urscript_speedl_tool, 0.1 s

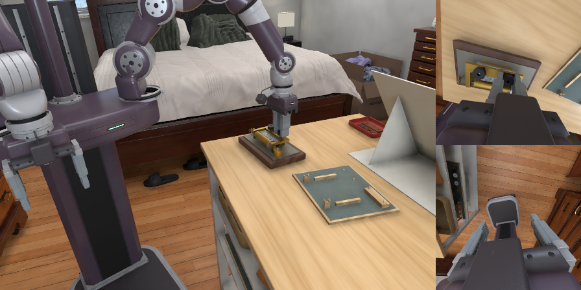R -333 320 486, 0 100 0, -82 0 -58, 94. L 173 425 909, 0 100 0, 45 0 -89, 23. Base. Camera 505, -3 45 89, 100 7 0

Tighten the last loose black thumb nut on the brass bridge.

speedl(in_tool([0.000, 0.000, 0.000, 0.00, 0.00, 0.00]), a=5) # right
rq_move(0) # right
speedl(in_tool([0.000, 0.000, 0.000, -0.01, 0.00, 2.09]), a=5) # left
rq_move(222) # left
set_base([0.000, 0.000, 0.00])
